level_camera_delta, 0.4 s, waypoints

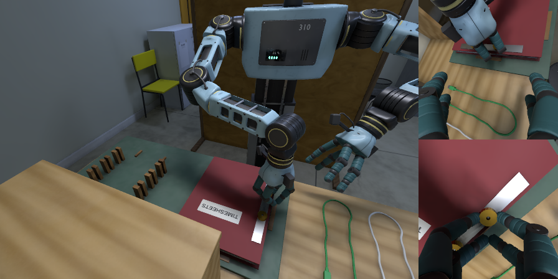R 157 465 370, 0 100 0, 94 0 35, 19, tips 18 -17 131, 19 18 131, -19 7 128, -19 -7 128. L 283 380 379, -64 73 -21, 12 37 92, 112, tips 18 66 131, 19 -66 131, -19 -67 131, -19 66 131. Base. Camera 519, -3 57 82, 100 5 0

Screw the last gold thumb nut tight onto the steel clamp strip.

R483501501500600500486t501504499i500492498m500503502r500496501 L500500500500500500500t500500500i500500500m500500500r500500500 B500500500
